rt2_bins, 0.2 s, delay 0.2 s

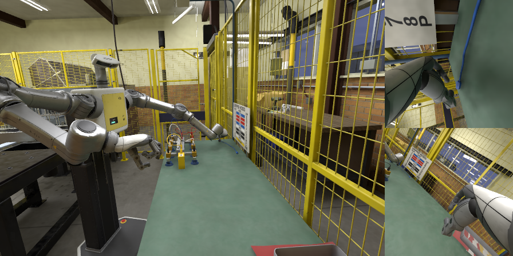R 580 -474 1112, 37 31 -88, 67 56 48, 12, tips 16 31 122, 18 71 123, 7 47 80, -11 44 71. L 693 652 883, -48 67 -57, -80 -60 -3, 12, tips 16 -30 122, 18 -71 124, 7 -47 80, -11 -43 71. Base. Camera 865 -1050 1369, -23 95 -22, 97 23 -4

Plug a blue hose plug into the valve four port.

0 128 128 128 128 128 128 224 128 128 128 128 128 128 128 128 128 128 128 128 127 128 121 128 128 128 225 128 128 128 128 128 128 128 128 128 128 128 128 128 128 128
